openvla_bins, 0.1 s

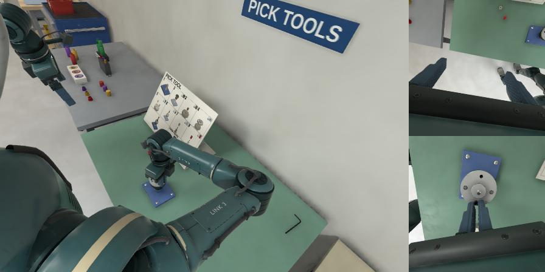R -157 168 744, -12 73 68, 48 -56 68, 7. L -435 -147 628, -2 51 86, 54 73 -42, 110. Base. Camera 747, 11 -73 -68

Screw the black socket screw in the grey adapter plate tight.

127 128 127 123 161 159 0 128 128 128 128 128 128 255 128 128 128
